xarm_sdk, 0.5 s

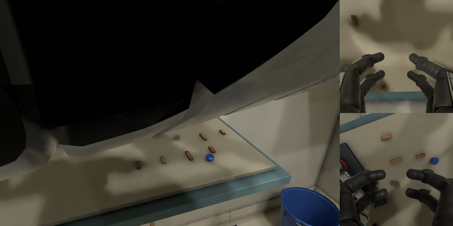R 465 -22 110, 0 0 -100, -98 22 0, 31, tips 18 -24 131, 18 24 131, -18 23 131, -18 -23 130. L 464 297 139, 0 0 -100, 0 100 0, 42, tips 18 29 146, 18 -29 147, -18 -29 146, -18 29 147. Base. Camera -35 187 336, 89 -21 -41, -24 -97 -3
right.set_servo_cartesian([465.1, -22.2, 110.2, -179.8, 0.2, -102.7])
right.set_gripper_position(211)
right.move_thumb(18.4, -23.6, 130.8)
right.move_index(18.4, 23.7, 130.6)
right.move_middle(-18.4, 23.3, 130.6)
right.move_ring(-18.4, -23.3, 130.5)
left.set_servo_cartesian([464.5, 297.1, 139.2, 180.0, -0.1, 179.8])
left.set_gripper_position(285)
left.move_thumb(18.4, 29.1, 146.4)
left.move_index(18.4, -29.2, 146.7)
left.move_middle(-18.4, -29.2, 146.5)
left.move_ring(-18.4, 29.0, 146.7)
base.move(0.0, 0.0, 0.0)

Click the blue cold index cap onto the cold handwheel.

right.set_servo_cartesian([375.7, 1.4, 75.4, -180.1, 0.1, -60.9])
right.set_gripper_position(209)
right.move_thumb(18.4, -23.7, 130.7)
right.move_index(18.4, 24.1, 130.8)
right.move_middle(-18.4, 23.3, 130.5)
right.move_ring(-18.4, -23.3, 130.4)
left.set_servo_cartesian([464.7, 297.4, 138.5, 179.8, -0.1, 179.8])
left.set_gripper_position(286)
left.move_index(18.4, -29.0, 146.3)
left.move_middle(-18.4, -29.4, 146.9)
left.move_ring(-18.4, 28.9, 146.0)
